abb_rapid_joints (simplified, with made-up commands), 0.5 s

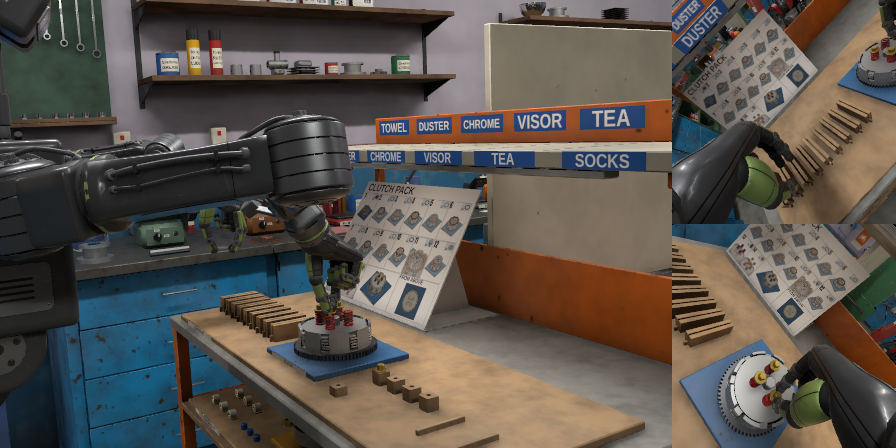R joints 99 36 -105 110 60 -57 64, 502 -67 112, 0 1 -100, 93 38 0, 0, tips 14 36 124, 17 55 125, 7 45 63, -10 43 56, -22 41 51. L joints 95 76 -87 122 76 -65 35, 448 283 172, -2 -1 -100, -97 25 2, 21, tips 15 -29 125, 24 -65 126, 6 -64 125, -10 -41 66, -21 -39 59. Torso joints 429. Base. Camera -30 -1052 398, 48 87 -14, 87 -49 -5
T_ROB_R: MoveAbsJ [99.3,36.1,-105.3,110.4,60.0,-57.3,64.1], v10, fine, tool0;
T_ROB_R: g_MoveTo 0.0;
T_ROB_R: Set_thumb [14.2,36.1,124.0];
T_ROB_R: Set_index [17.0,55.3,125.4];
T_ROB_R: Set_middle [6.8,45.0,63.1];
T_ROB_R: Set_ring [-9.9,43.1,56.3];
T_ROB_R: Set_little [-22.0,41.4,50.9];
T_ROB_L: MoveAbsJ [94.8,75.8,-86.9,121.8,75.8,-65.1,35.3], v10, fine, tool0;
T_ROB_L: g_MoveTo 20.9;
T_ROB_L: Set_thumb [14.7,-28.9,124.5];
T_ROB_L: Set_index [24.0,-65.1,125.7];
T_ROB_L: Set_middle [6.4,-64.5,125.3];
T_ROB_L: Set_ring [-9.6,-40.6,66.0];
T_ROB_L: Set_little [-21.0,-39.4,59.1];
Set_torso [429.4];
Set_base [0.0,0.0,0.0];

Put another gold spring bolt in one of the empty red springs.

T_ROB_R: MoveAbsJ [96.1,18.0,-101.4,100.9,61.9,-98.6,120.0], v150, fine, tool0;
T_ROB_R: g_MoveTo 0.5;
T_ROB_R: Set_thumb [19.7,53.1,117.9];
T_ROB_R: Set_index [19.0,40.2,119.4];
T_ROB_R: Set_middle [6.8,44.9,63.6];
T_ROB_R: Set_ring [-10.0,43.3,56.2];
T_ROB_R: Set_little [-21.7,41.5,50.8];
T_ROB_L: MoveAbsJ [94.6,75.8,-87.0,121.8,75.6,-64.9,35.3], v10, fine, tool0;
T_ROB_L: Set_thumb [14.8,-28.7,124.5];
T_ROB_L: Set_index [24.0,-64.4,125.6];
T_ROB_L: Set_middle [6.4,-64.4,124.9];
T_ROB_L: Set_little [-20.8,-39.3,59.2];
Set_torso [430.9];
Set_base [-0.1,-0.1,0.0];
